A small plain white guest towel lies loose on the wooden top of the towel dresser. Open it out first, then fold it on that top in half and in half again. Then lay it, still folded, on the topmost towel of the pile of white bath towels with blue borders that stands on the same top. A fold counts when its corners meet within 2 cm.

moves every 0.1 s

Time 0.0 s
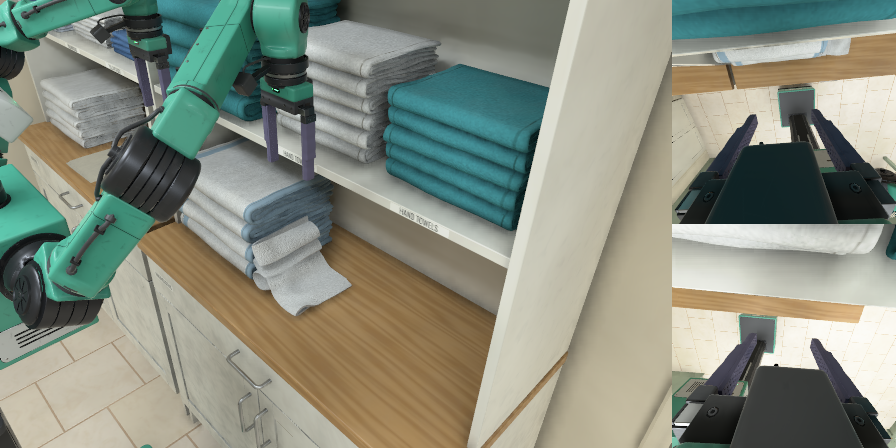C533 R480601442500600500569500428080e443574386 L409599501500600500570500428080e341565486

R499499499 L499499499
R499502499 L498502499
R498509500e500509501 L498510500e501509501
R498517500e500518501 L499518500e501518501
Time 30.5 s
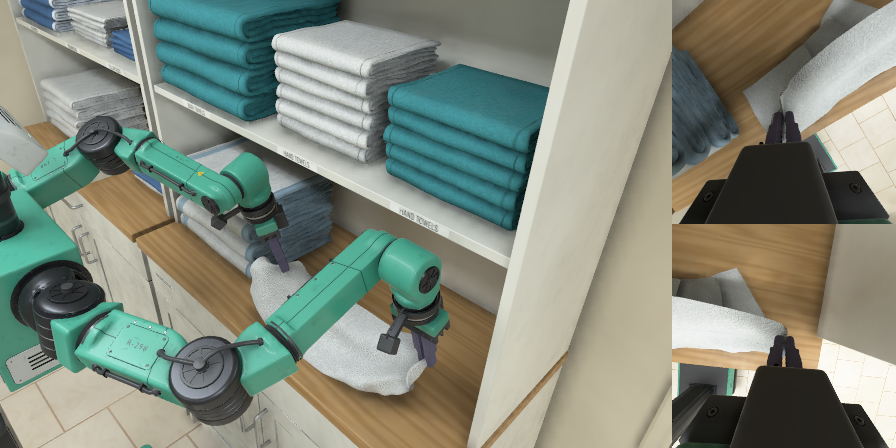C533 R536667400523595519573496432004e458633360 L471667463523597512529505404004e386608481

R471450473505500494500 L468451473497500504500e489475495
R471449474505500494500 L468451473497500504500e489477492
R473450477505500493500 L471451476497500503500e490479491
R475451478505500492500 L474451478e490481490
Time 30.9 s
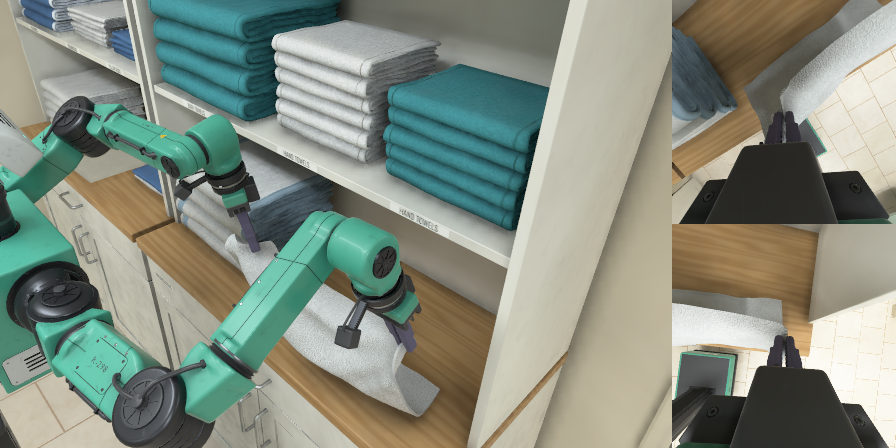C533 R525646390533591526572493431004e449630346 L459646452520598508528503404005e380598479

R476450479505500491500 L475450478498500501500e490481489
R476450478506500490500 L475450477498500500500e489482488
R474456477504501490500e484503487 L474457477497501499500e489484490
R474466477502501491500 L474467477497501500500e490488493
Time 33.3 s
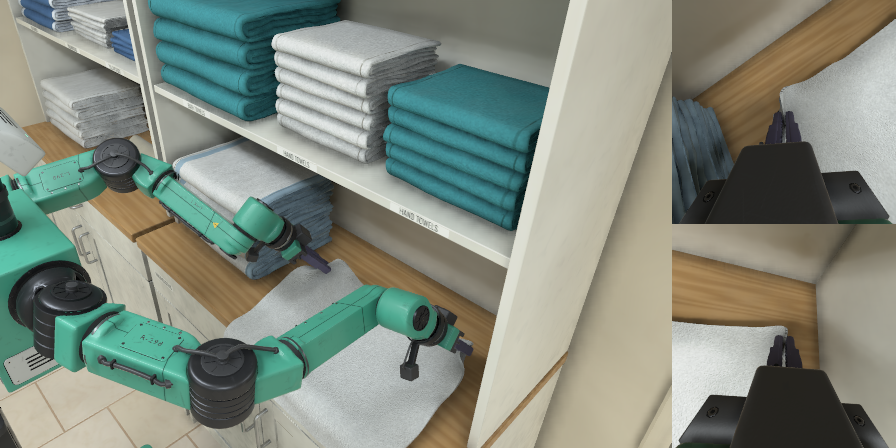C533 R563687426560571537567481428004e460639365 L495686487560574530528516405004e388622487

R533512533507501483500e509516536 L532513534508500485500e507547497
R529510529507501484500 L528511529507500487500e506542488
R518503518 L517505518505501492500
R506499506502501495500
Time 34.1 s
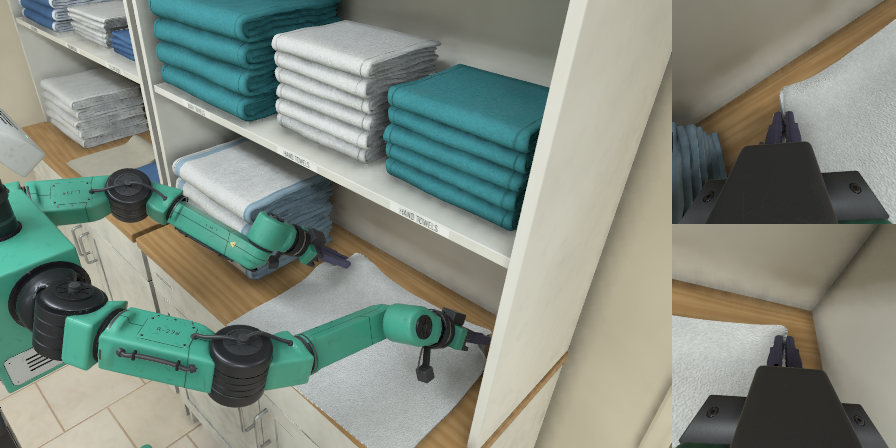C533 R573691436572556541562476425004e463646378 L505691497570562535529520407004e390638484

R498499502 L499499502
L498499502
hold
hold
hold
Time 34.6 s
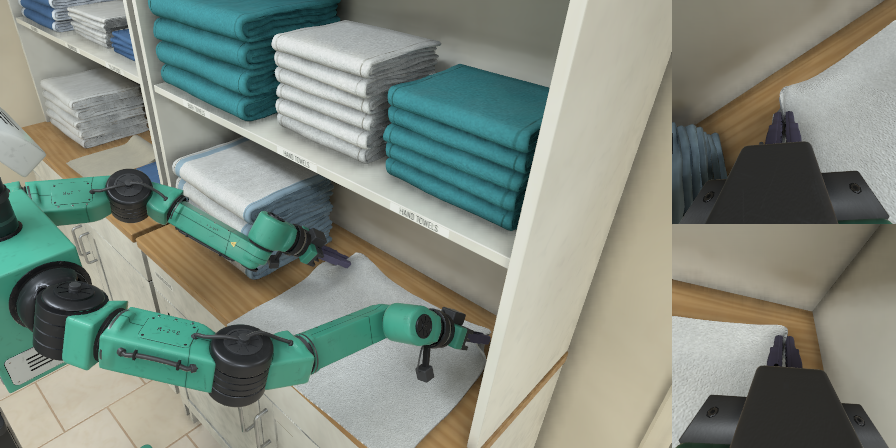C533 R573691436572556541562476425004e463646379 L505691497570562535529520407004e390638484

R498498500
hold
R498498500500500500516 L498498500501500500516
R498497500
R498497500500500500536 L498497500501500499536
R497497500 L498497500
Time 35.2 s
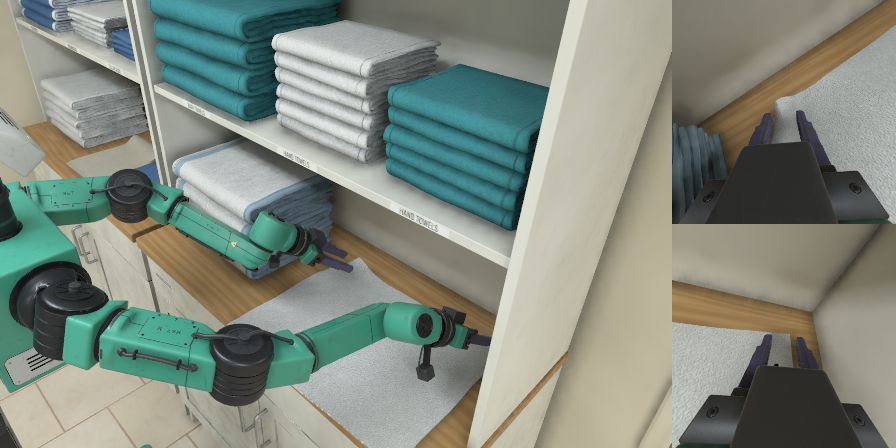C533 R573691436572556541562476425040e463646379 L506690497570562536530521407041e390638484

R497496500500500500520 L498497500500500500520
L498496500
R492493493501503502500 L491493494500501502500
R479485477502509507500 L476485483499505506500
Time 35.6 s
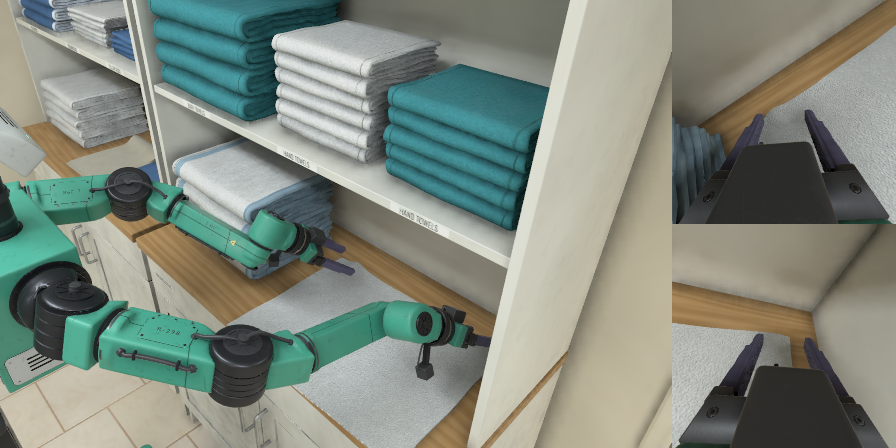C533 R572690435572557541561477424060e463645376 L505689497570562535529521407061e390636485

R468480464503515511500 L464481474499508510500
R463483459504520514500 L459484470500511513500e486469520
R464491460504523517500 L460492470499513515500e488473513
R466498461505525519500 L462498472499514517500
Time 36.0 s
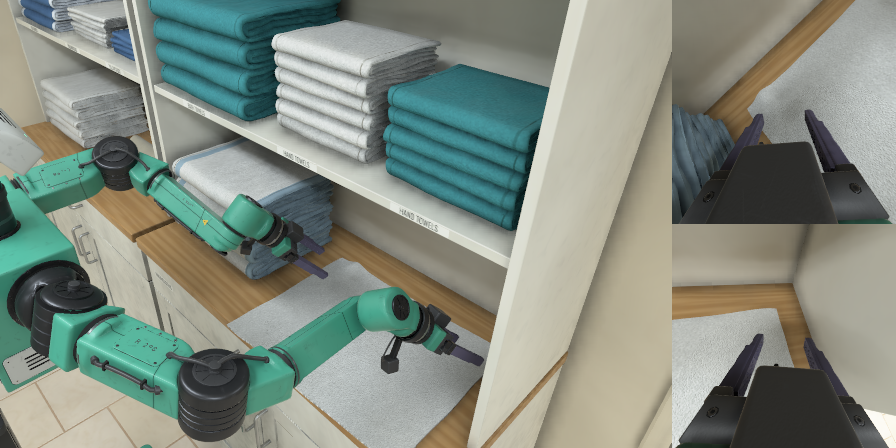C533 R558683419569568525541491409060e458639359 L489683485563574525511524403061e383623495

R467502463505526519500 L463502472499514518500
R468503464505526519500 L464503473499514518500
R468504466505526520500 L465504474499514518500
R469504468505526520500 L466505476499514518500
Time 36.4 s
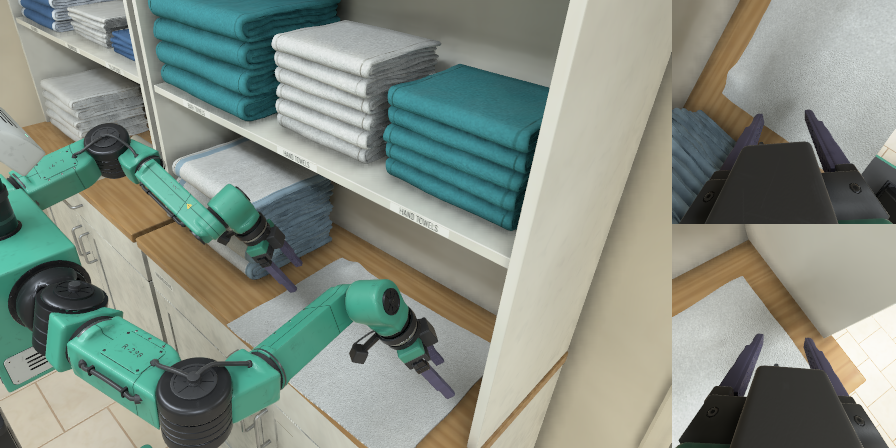C533 R546685404554584507505506400060e455636353 L475684474546588513485522404061e380618497

R470506471505526520500 L468506478498514518500e502495495
R471507473505526520500 L469507479498514518500
R471507474505526520500 L470508480499514518500
R471506475505527520500 L470508480499514517500
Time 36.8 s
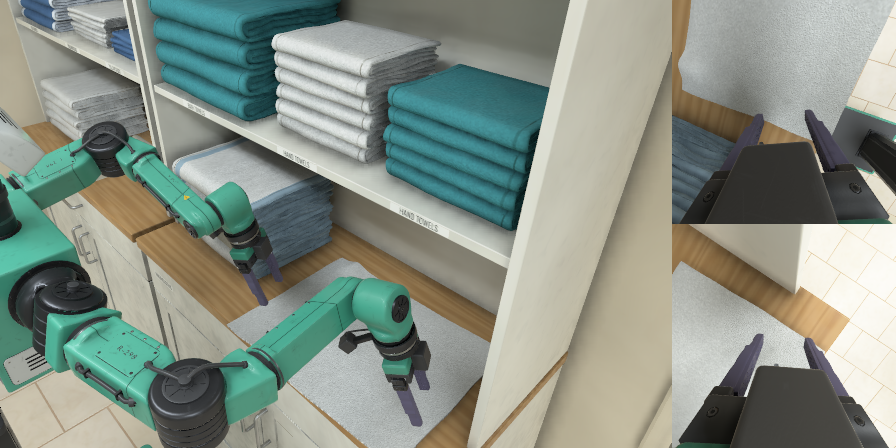C533 R534688392529596499465509407060e454635352 L462688465525597504461514409061e381617496

R471506475505527520500 L469507480499514517500
R471506476505526520500 L469506480499514518500
R476504481504521516500 L475505484499511515500
R487502490502511509500 L486503492499506508500
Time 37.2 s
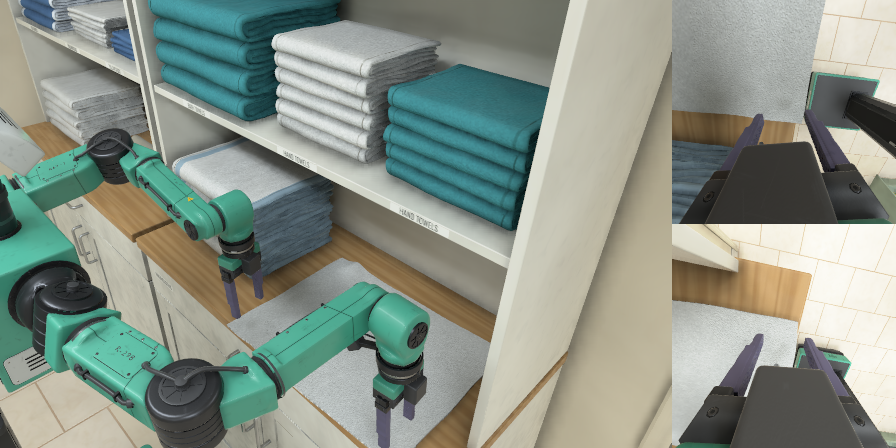C533 R523691382502600500433501426060e453634351 L451691457502600500443501418061e384620492

L495500498500502502500
hold
R498498501
R499503500500500499500 L498504500
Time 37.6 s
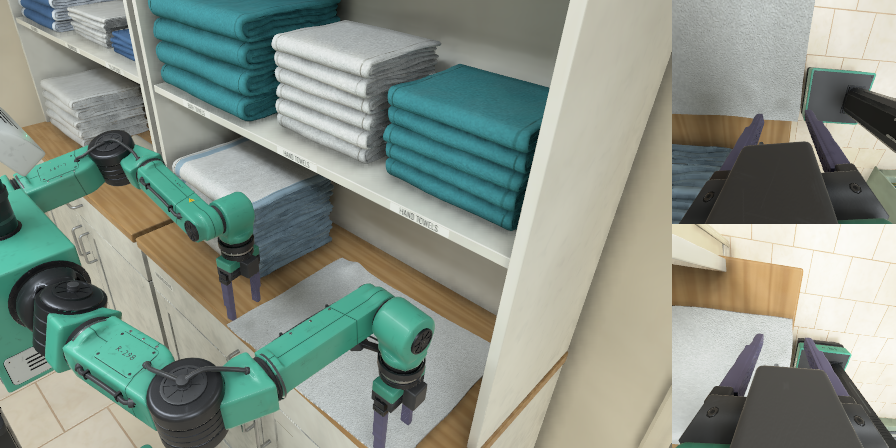C533 R522691382500600500431500428060e454635352 L450691456500600500441500419061e385620492

R501514501501500498500 L495514500502500498500
R502521503502500498500 L494521500503500497500e500504502
R502521503502500498500 L494522501503500498500e501504500
R501518502 L495519501502500499500e502505499
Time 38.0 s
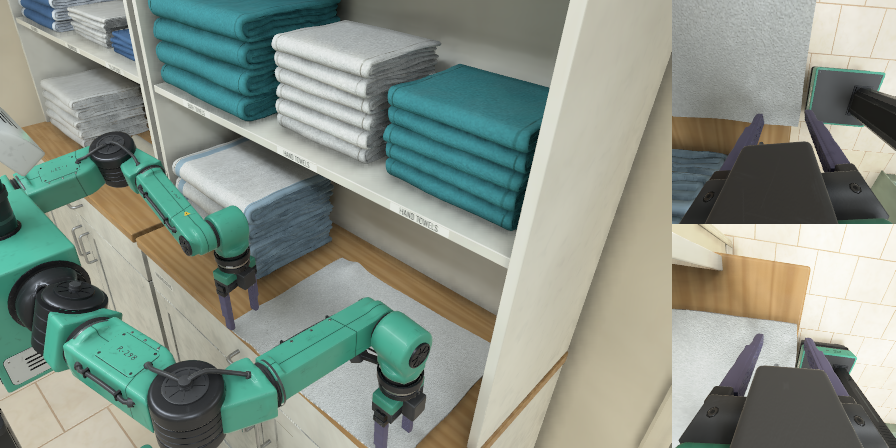C533 R524699383502600502431503428060e453635351 L448698456502600504441504419061e385621492

R500515501501500499500 L497516500501500499500e502504498
R500510502501500499485 L498510500500500499484e502505499
R501504503 L500504503
R502502504501500499474 L501501504499500500473
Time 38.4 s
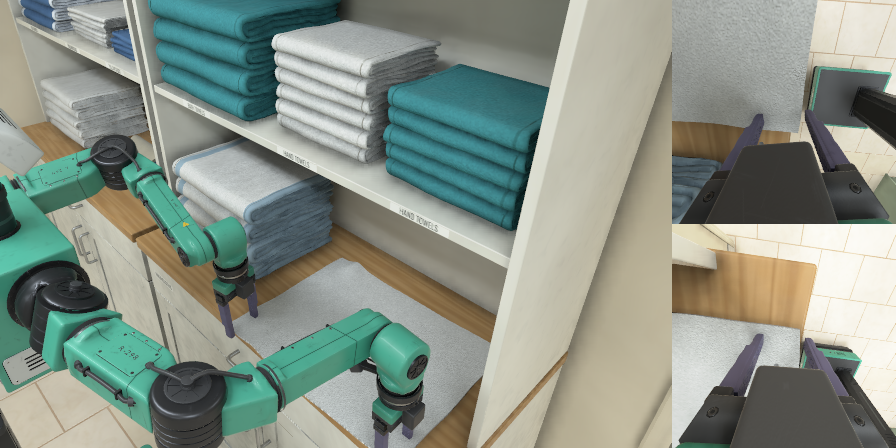C533 R524703383503600504431505428048e454636352 L448703457503600504441506419060e385623493

R504502504501500499500 L503501506
R504502504501500499490 L503501505500500501490
R505502505501500499490 L504501506501499500490
R505502505500500500490 L504500506500499500490
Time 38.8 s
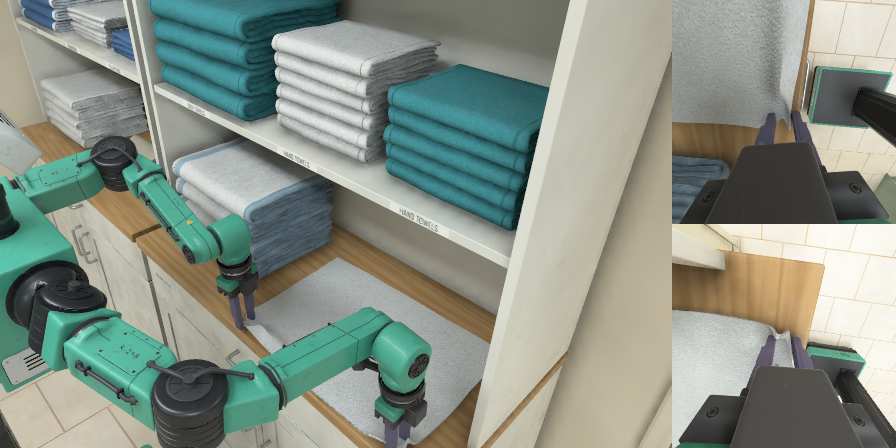C533 R526703385505600506431507428024e454637353 L449703459503600504441505419024e385624492

R506501506498500502490 L504500507498500502490
R505501506495500504493e513503521 L504500507495500504493
R505501506492500507493 L504500507493500506493
R504501505491500507500 L502500506493500505500
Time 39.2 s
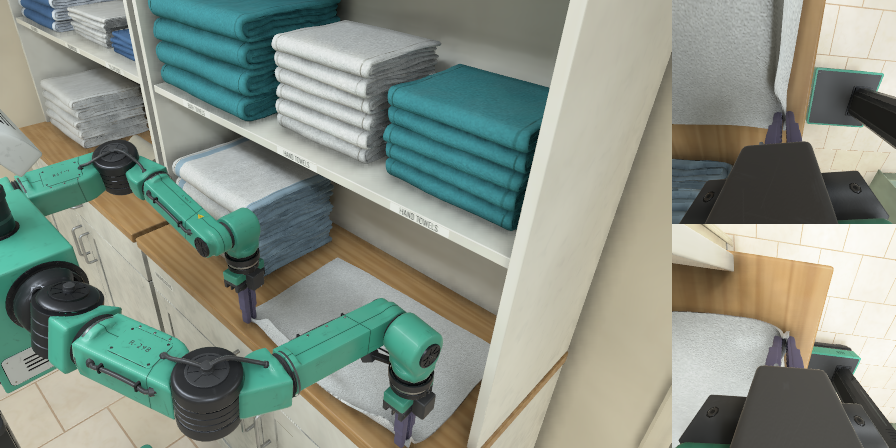C533 R528703387499600500431499428006e459638362 L451703461499600498441497419005e386626492

L501501503496500503500
R500501501498500501500
L498500500
R499502499
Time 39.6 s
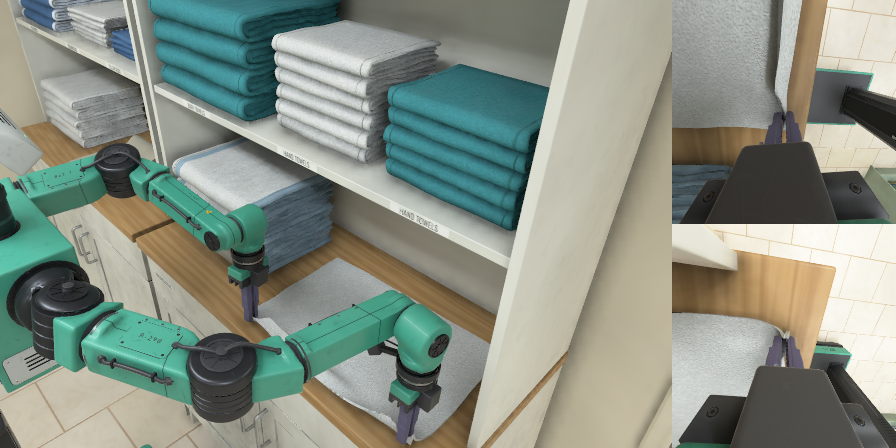C533 R529702388495600495431493428006e461639366 L452702462496600494442493419005e386627492

L499501501
hold
hold
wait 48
R495492495 L495491497501500500500
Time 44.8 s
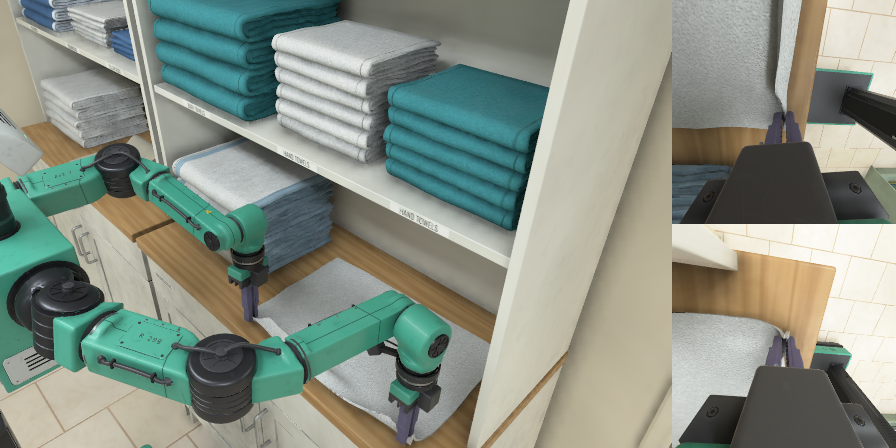C533 R529702388495600495431493428006e461639366 L452702462496600494442493419005e386627492

R491482490500500500500 L492482492
R488475486 L489476488
R484473483 L486473485500500501500e498484499
R482472481499500501500 L485473484e499483497
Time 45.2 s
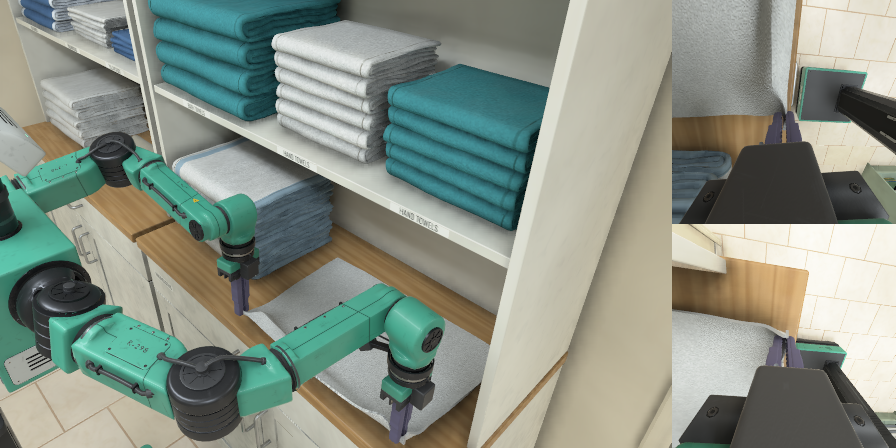C533 R524693382496600495431494428006e457636358 L447692456496600495442494419005e384622493

R482472479 L485474482499500502500
R481473477498500502500 L484474480
R479472475498500502500 L483473479498500503500
R477471474498500503500 L482473478498500503500
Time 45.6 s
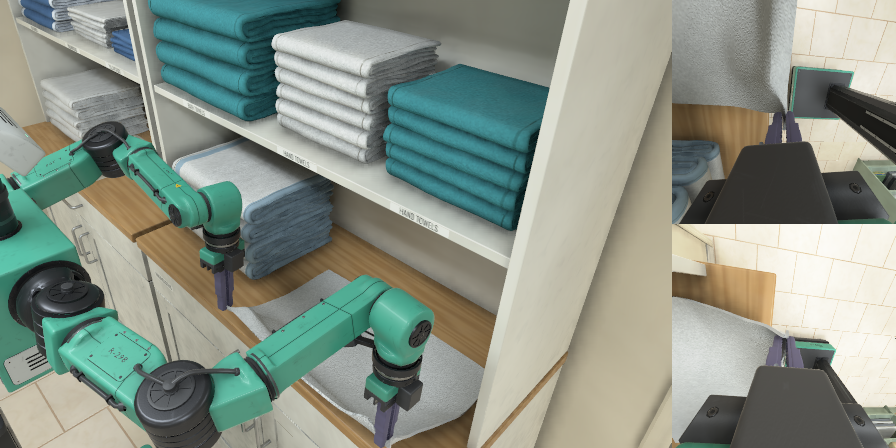C533 R516682372494600493431491428006e452633349 L441681448493600493442490419005e383616493

R478472475498500503500 L482475479498500503500
R486482484 L488484486
R494493494 L495494495499500501500
R498498500499500501500
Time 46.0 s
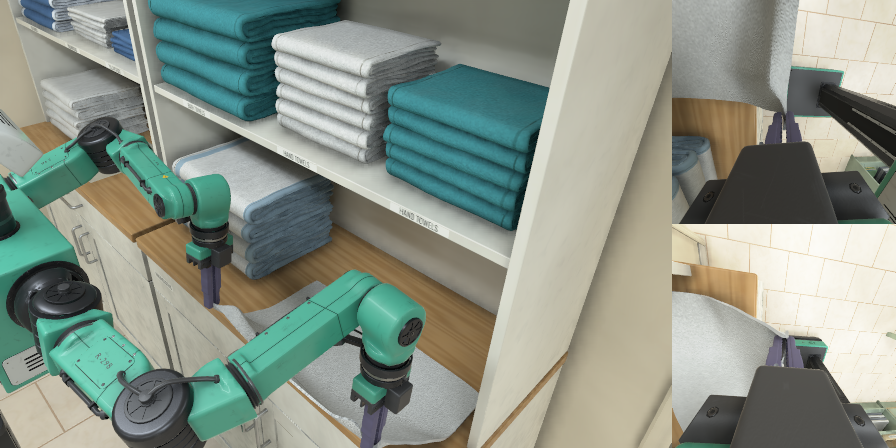C533 R512676367491599492431488428006e448631345 L438676443491599492442488419005e382613492

hold
hold
hold
hold
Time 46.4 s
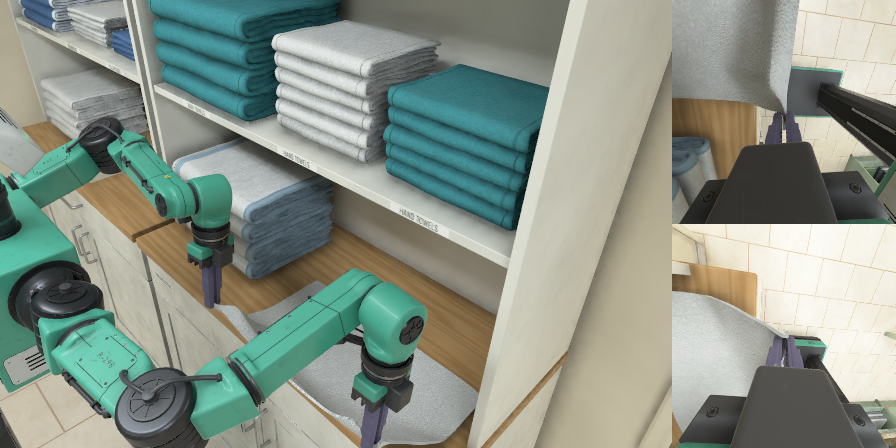C533 R512676367491599491431488428006e449631345 L438676443491599492442488419005e382613492

R498498499
R498498498 L499499500
L498499499
hold
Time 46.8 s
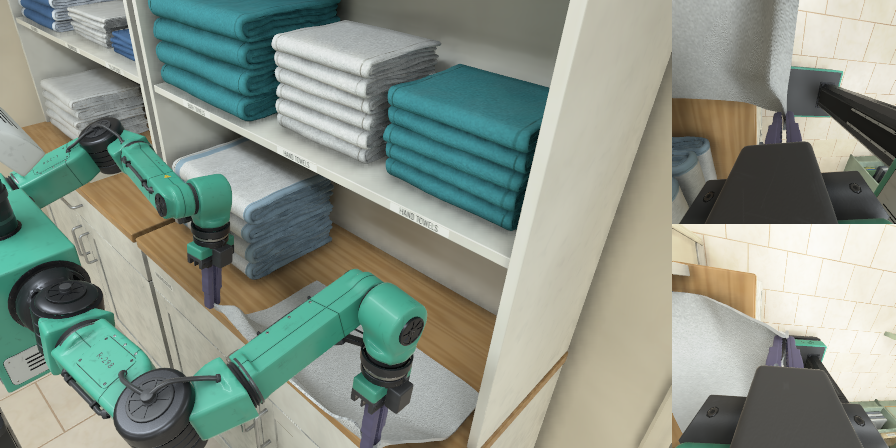C533 R512676366491599491431487428006e448631345 L438676442491599492442488419005e383613492

hold
hold
R510498510505500493500 L510498510505500494500e499494497
R522496520510500487500 L521497520510500489500e499490495
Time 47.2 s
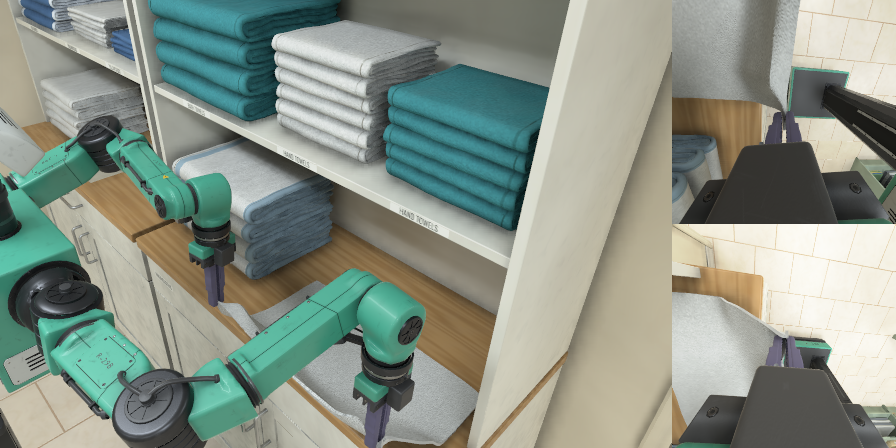C533 R515675369497600496431495428006e448631345 L441675445496600497442495419005e382612491

R527495524511500485500 L526496524512500488500e500491494
R528497525511500485495 L527497525512500487500e500493495
R530501526511500485500 L529500527512500487500e501497495
R532504528510500486500 L531504528511501488500e503501495
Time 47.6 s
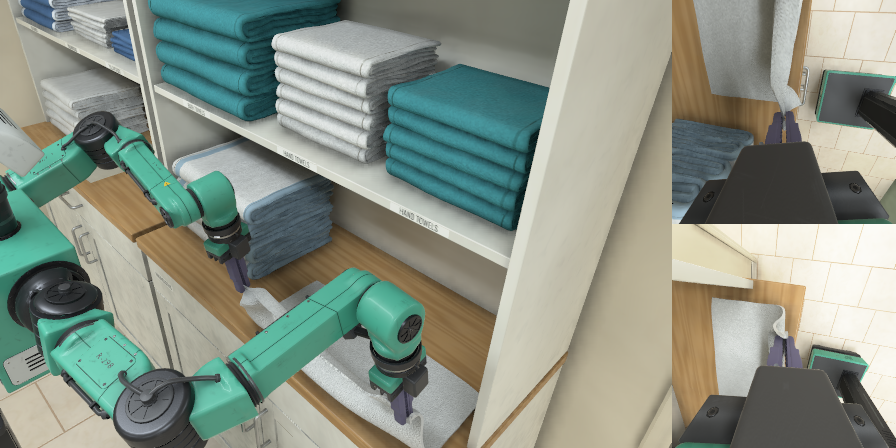C533 R527675380517598512433520429004e448631345 L453675456514598514443519420005e382609489

R534509530509500487500 L533510530510501489500e506506495
R536514531507500488500 L534515532509501490500e508510495
R536519531505500489500 L534519532508501491500e510514494
R536521531504501490500 L534521532508501492500e511517492
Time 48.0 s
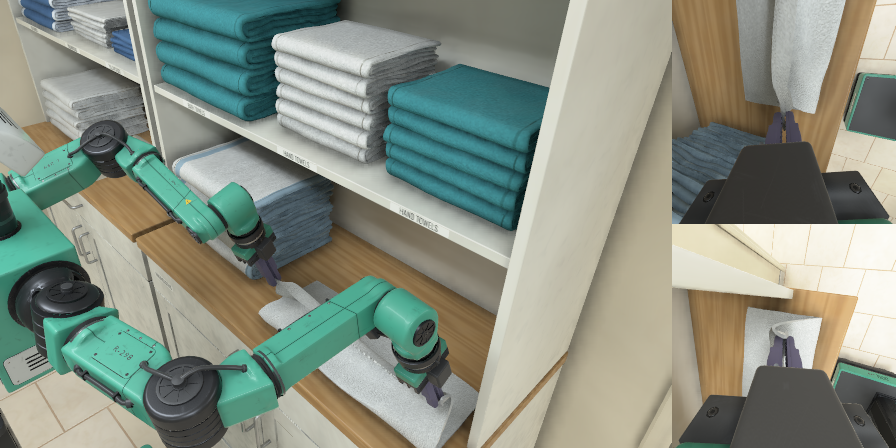C533 R542682393531593520437536431004e454633351 L468682469526593525445535425005e385613487

R533522530503501492500 L532523530506501494500
R530522527502500494500 L528523527505501495500
R525521523501500495500 L524522524504501496500
R520520519 L520520521503501497500
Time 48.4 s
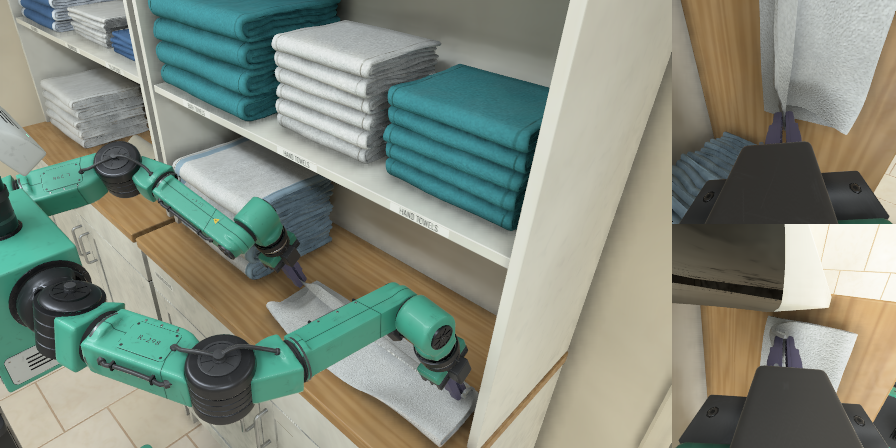C533 R555692404537590522439542433004e460637365 L480692480531590530445543428005e390622483

R515517515500501497500 L515517516502500497500
R511513511500501497513 L511513512501500498512
R506505506500500498500 L505505507
R502497502500500499523 L501498503501500499527
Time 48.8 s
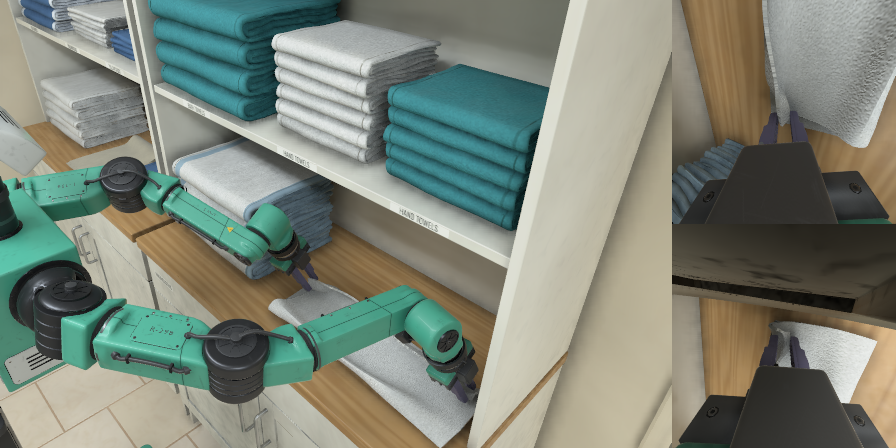C533 R560697408539589522440543433031e463640375 L484697484532589531446544428031e392629480

R499493501 L499494501
R498493501500500499517 L499494501500500499516
R498494501 L499494501
R499492501 L499493501500500500500
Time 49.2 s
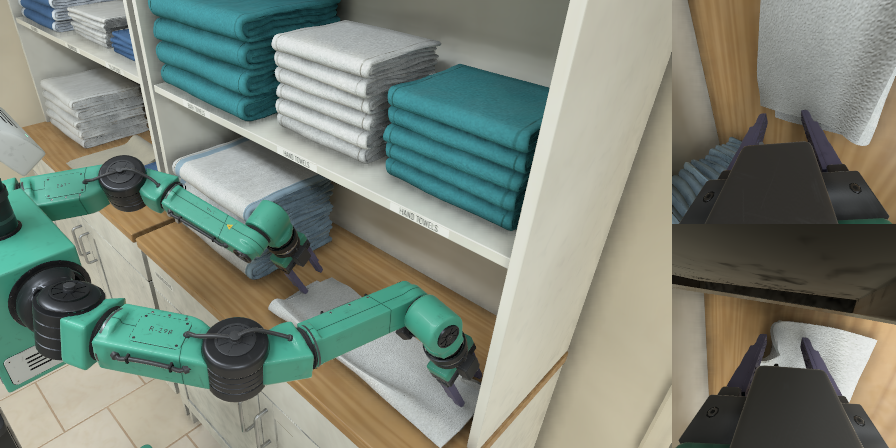C533 R560695408539589522440543433050e463639375 L485694485533589531446545429050e392628480

R498484501 L498485500
R497476500 L497476499
R497471499 L497471500
R497472500 L497473500
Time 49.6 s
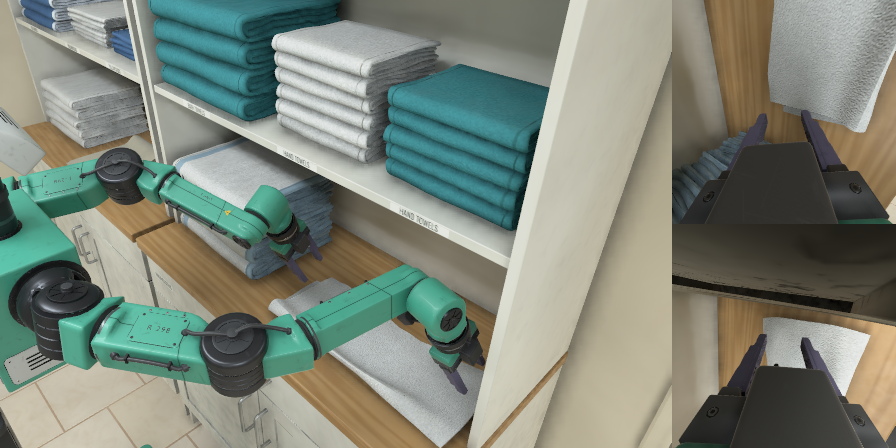C533 R560685408540589522440544433050e464637375 L485685485533589532446545429050e391624480

R497483501 L498484500
R498494501 L498494500
hold
hold
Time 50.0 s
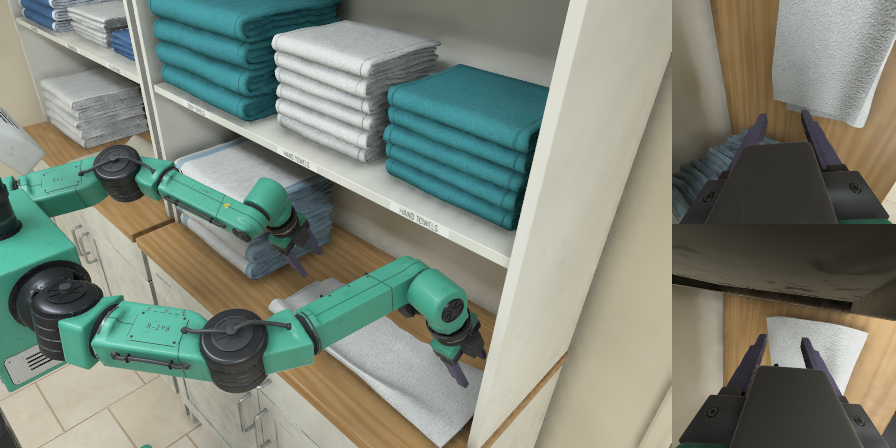C533 R560682408539589522440543433050e464636375 L485682485532589532446545429050e391623480

hold
hold
R499501502495492495497 L501501500495491494497
R500503504490484490495 L504504501491481488495
R501504505487481487500e497502487 L504505502489478486500
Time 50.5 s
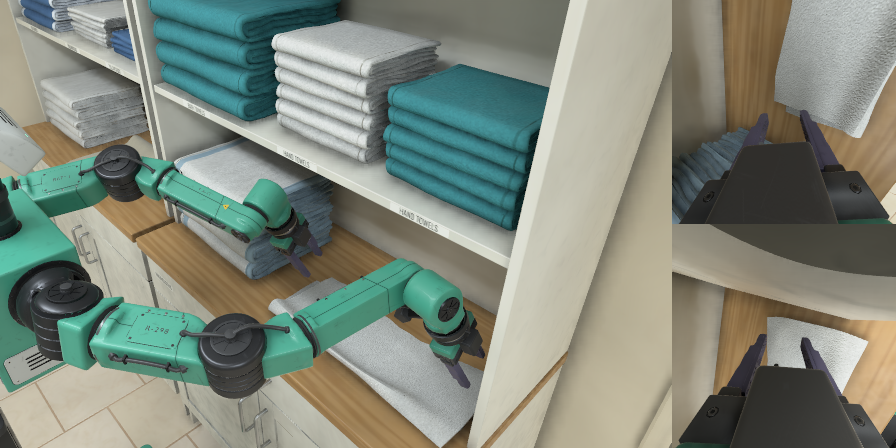C533 R560683409543588521451542424050e463637373 L486683485536588531460544419045e391623481

R501504505487481487500 L504504502489478486500
R502504506488481487500 L504504502488478486500e499503506
R503505506487481488496 L505506502488478486497e499503504
R505506506487481487500 L506507504489478486500
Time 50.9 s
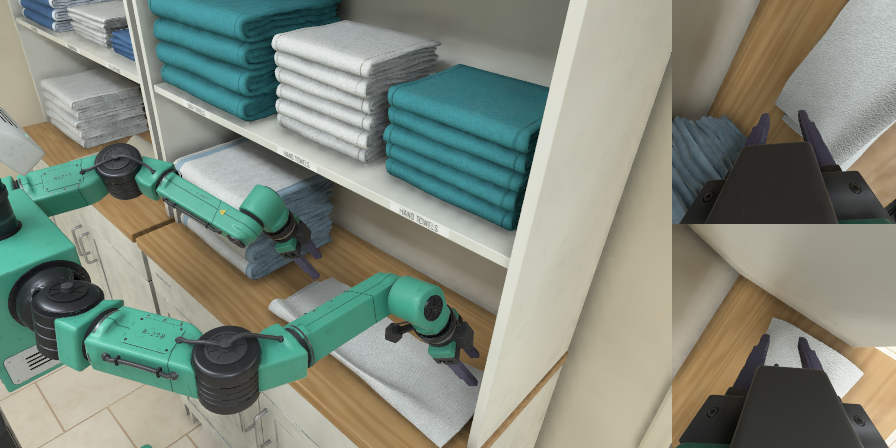C533 R562686412554582518482532407042e462637368 L488685486544585529498534406042e389624485

R506508506488481487500 L506508504489478486500
R507509506488481487500 L506509506488477486500
R508509507487482487500 L507510507488478486500
R509509508487482487500 L507510507489478485500
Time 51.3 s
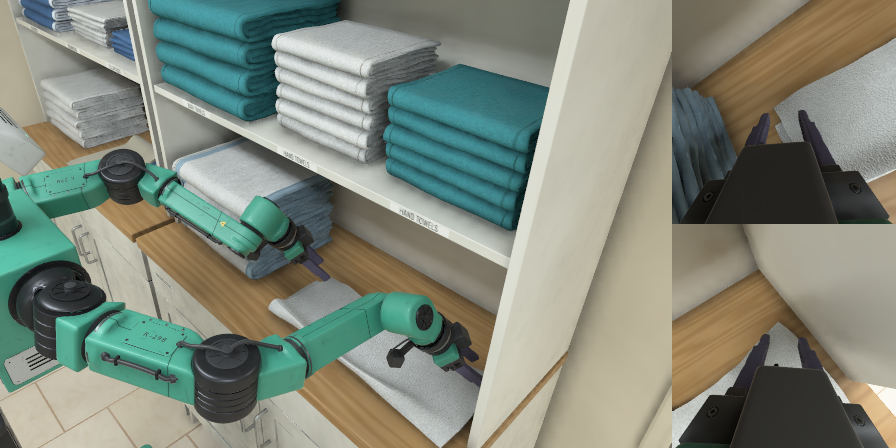C533 R565690414564575519514513402042e461640367 L492690488551580531534514407042e389629486

R509510507488482488500 L506510507490479486500
R505506504493489492500 L503506504493487491500
R501500501498496497500 L500501501
hold
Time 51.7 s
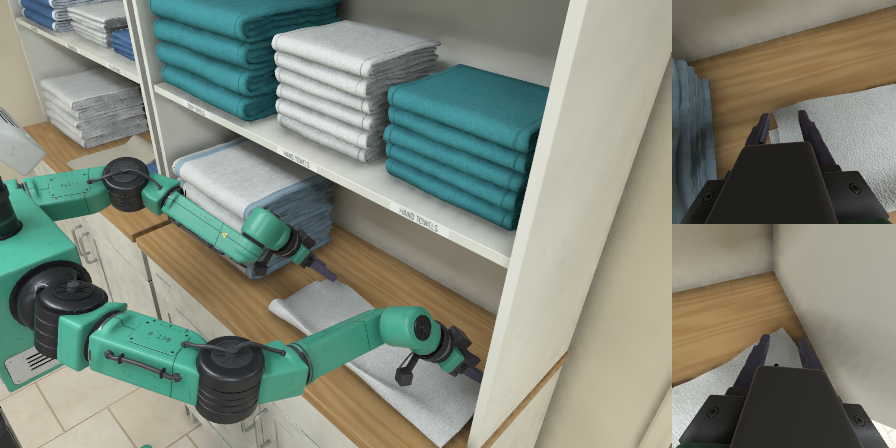C533 R568693417568570522531500405042e461642368 L494693490554577534553500415042e389632486

hold
hold
R498499500
L499499501
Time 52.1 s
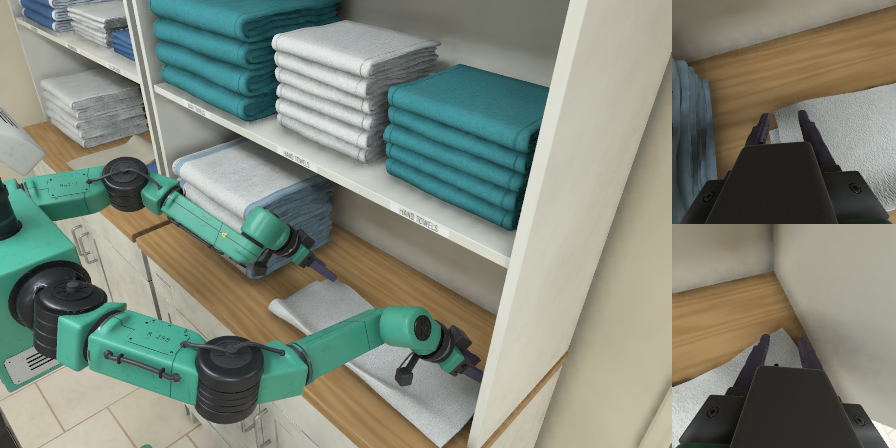C533 R568693417568570523531500405042e461642368 L494693490555577534553500415042e389632486

hold
hold
hold
R503506500502500501500 L500506502498500499500
R507513500505500501497 L502514504496500497497
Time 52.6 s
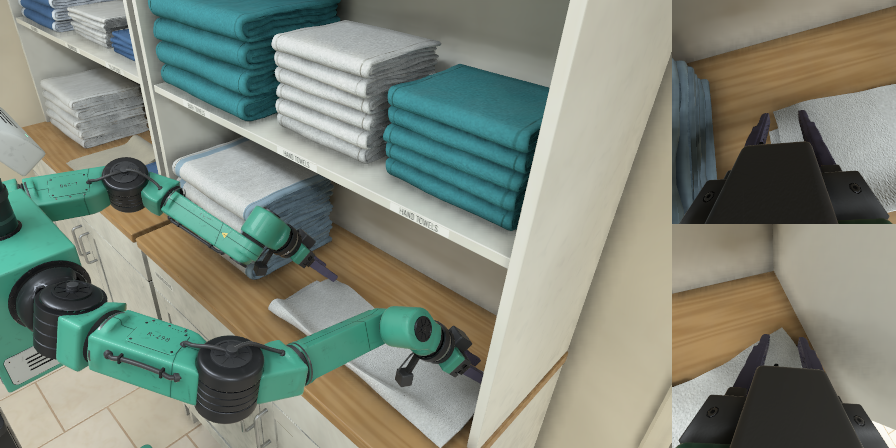C533 R569694416568570523531501405042e462642370 L494694491555577533553499415042e389633486

R508516501505500501500 L503517505496500497500
R506514501504500501500 L502515504496500498500
R502511501 L499512502
R499508500501501500491 L498509501499500499491e500503497
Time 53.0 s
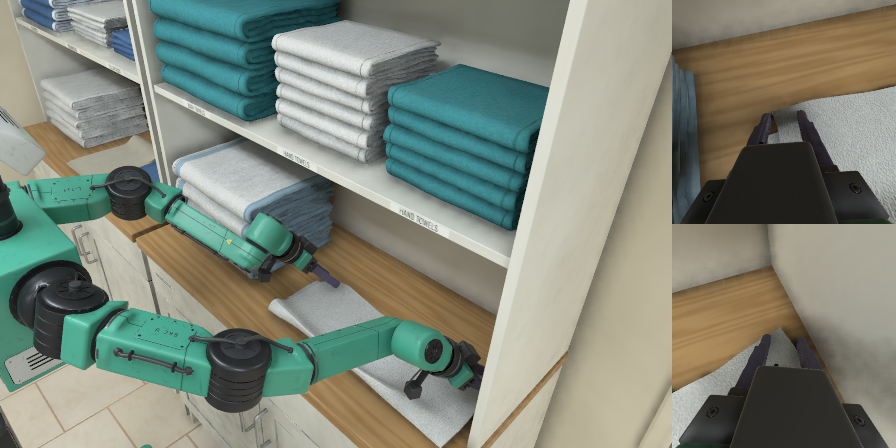C533 R572701417566569528532508405039e463645375 L496701492557577529553493415039e389638487

R498504501501501500500 L499505499499500498500e502502497
R497502502501500501490 L500501498499500499490
R497502504501500501490 L501501497498500500490
R497502504502500501493 L501501496498500499492
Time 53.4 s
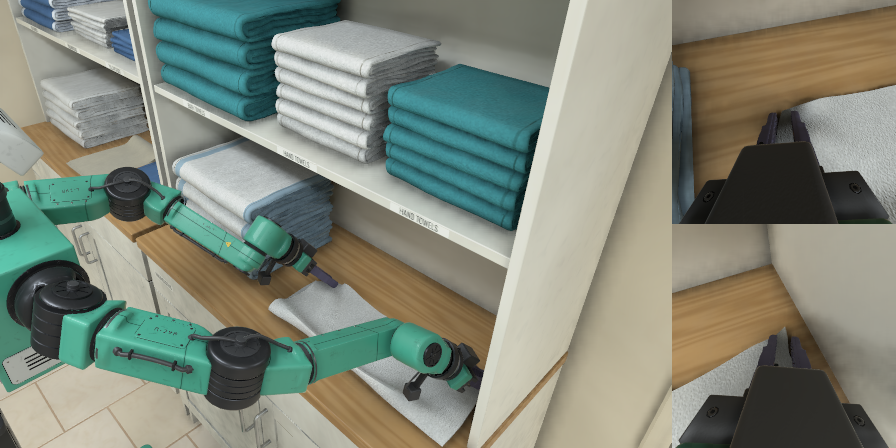C533 R572701417567569529531509405020e463646377 L496702492558576528553490416020e389638486

R497501505 L501501495
R496501505501500501493 L501501495499500500493
R496501506497500500500 L502501495502500502493
R497501505492500499500 L502501495506500504495
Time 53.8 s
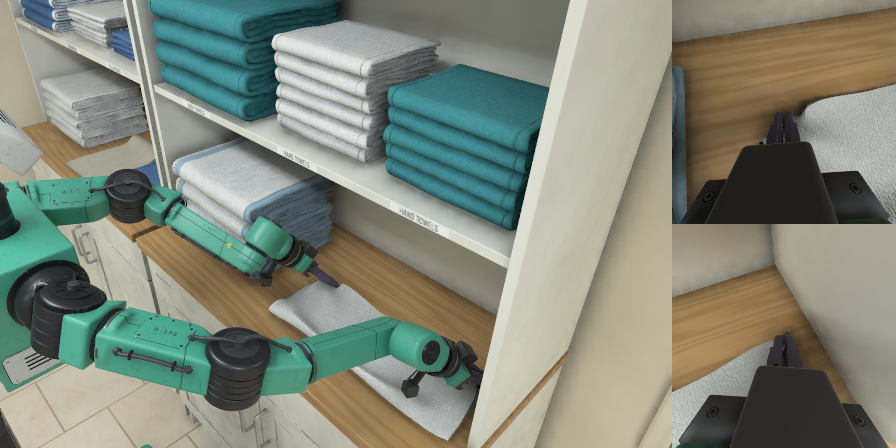C533 R572701419567569529531510405004e463646376 L497702490559576528553490416002e390639484

R497501506489499497500 L501500495509500506500
R497501505488500496500 L500500496509500506500
R497501503492500498500
hold
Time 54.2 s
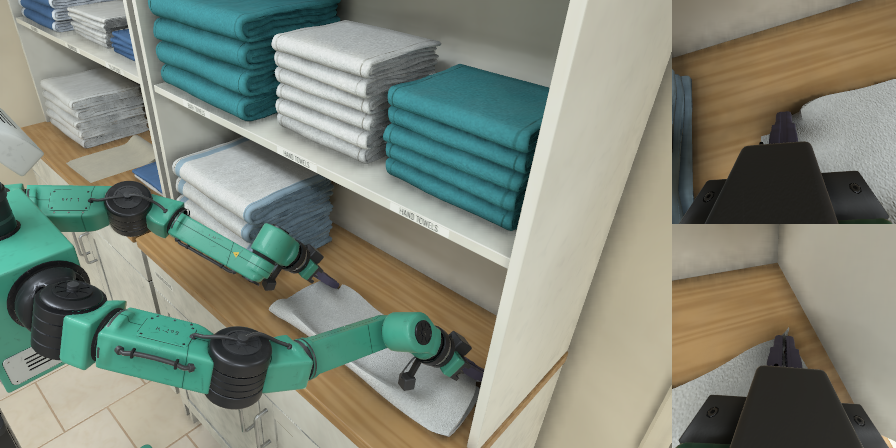C533 R571701420570569519531495405004e463646378 L498701489553576536553503415000e393640475

R498501502
R498501502500500500495
hold
R498501501
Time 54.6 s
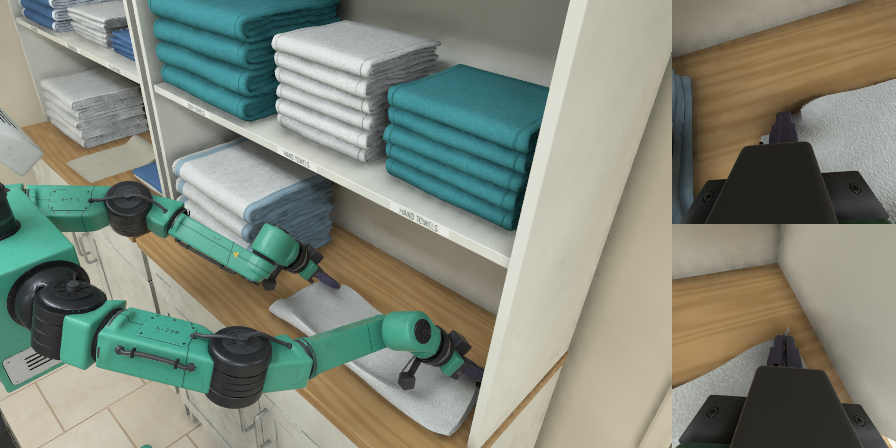C533 R571701421570569519531495405003e463646378 L498701489553576536553503415000e393640475

hold
hold
hold
hold
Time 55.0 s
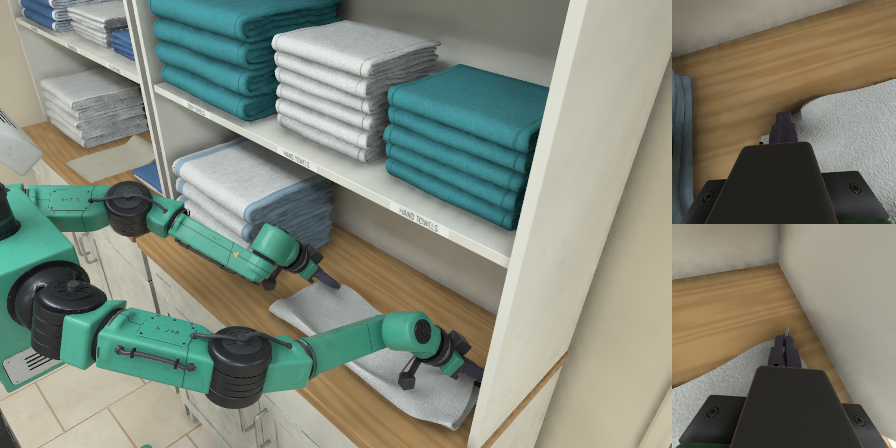C533 R571701421570569519531495405003e463646378 L498701489554576536553503415000e393640475

L498495500500501500513
L498489499500502499536
L497486499500504497500
L497486498500507496540e492492524
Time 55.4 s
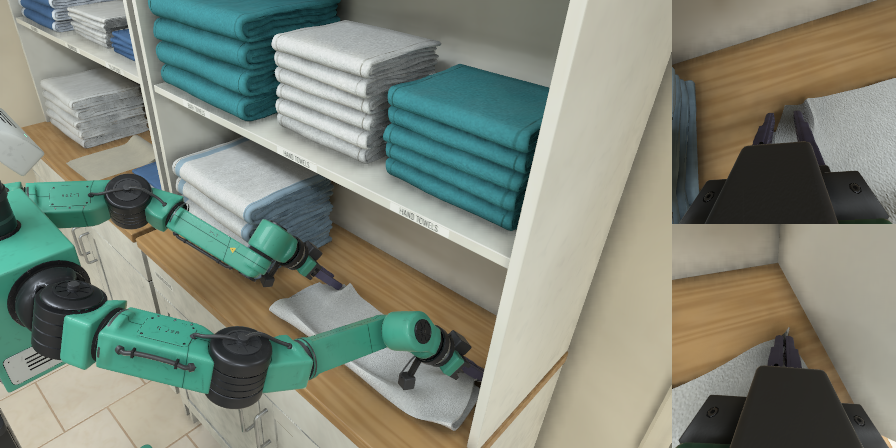C533 R571701421570569519531495405003e463646378 L498698488556575535551502414036e392637480

L497487498499508495524
L497487497499508495500
L497492498499506497500
hold
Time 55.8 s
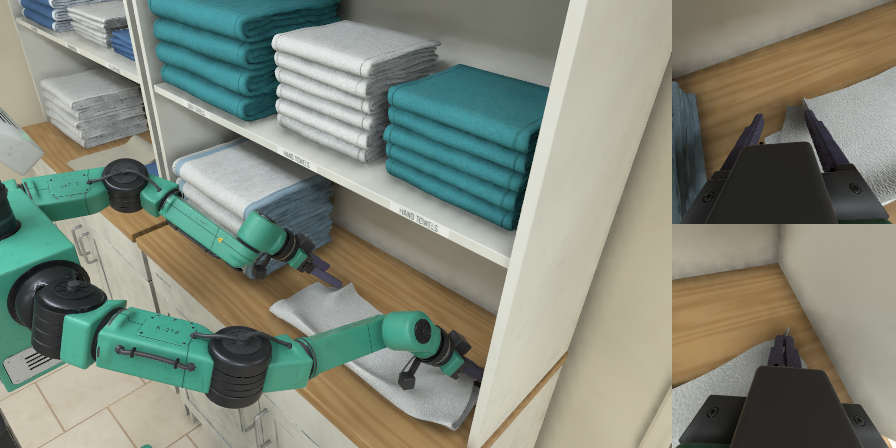C533 R571701421570569519531495405003e463646378 L497693487564572527541498409060e388635489

hold
hold
hold
L499499500
L501496497500500500497
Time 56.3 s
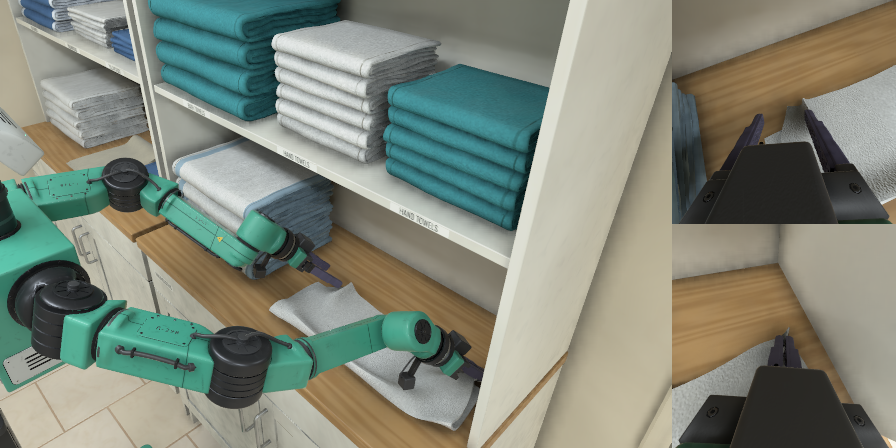C533 R571701421570569519531495405003e463646378 L497693487564572527541498409060e388635490

L505490493501500499500
L510490490501501498500
L514496488501502496500
L513506489501502496500
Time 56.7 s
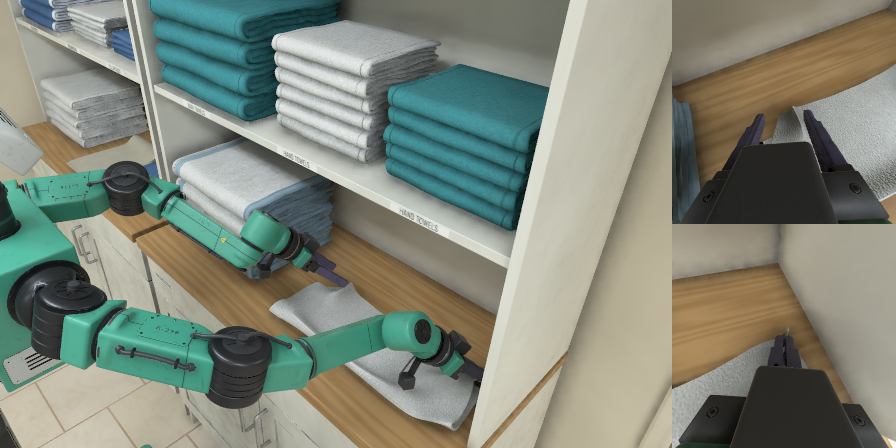C533 R571701421570569519531495405003e463646378 L501690484566570527539498408057e390635485

L508513494501502498500
L503518497501501499500
L500521499
L499516500
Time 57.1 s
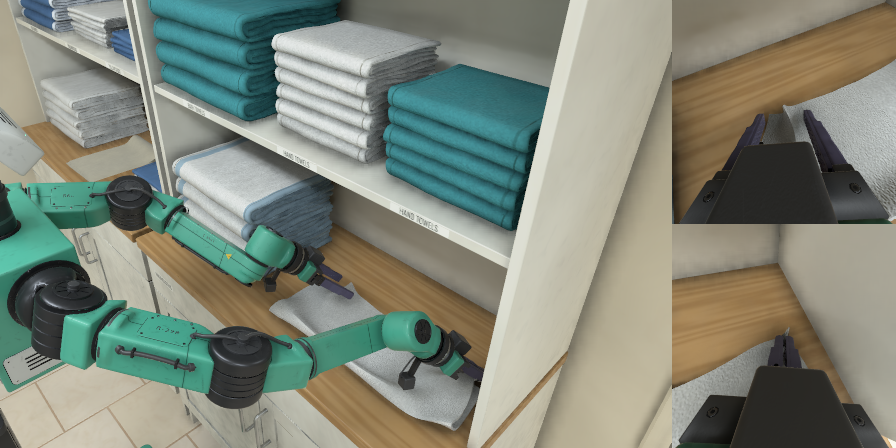C533 R571701421570569519531495405003e463646378 L504698482568568527538498407057e391641480

L499507499
hold
hold
L498500501500500500486
hold
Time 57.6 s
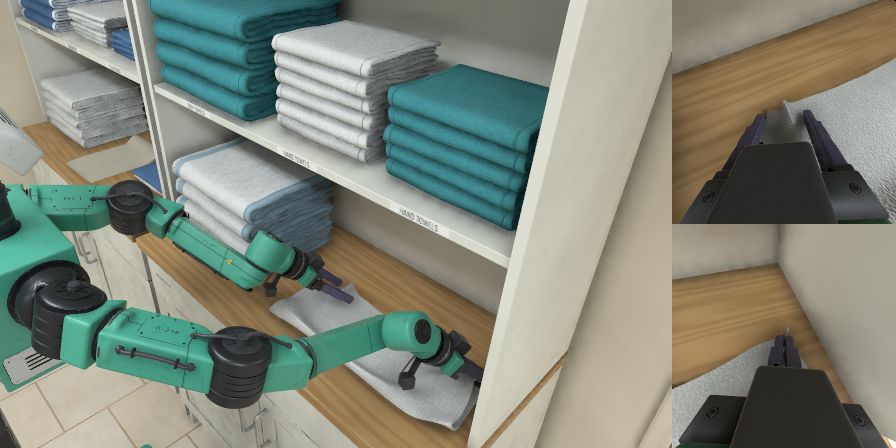C533 R571701421570569519531495405003e463646378 L504700482568568527538498407057e391642480

L499499500
L499499500
L499499500500500500490
L499499501500500500490
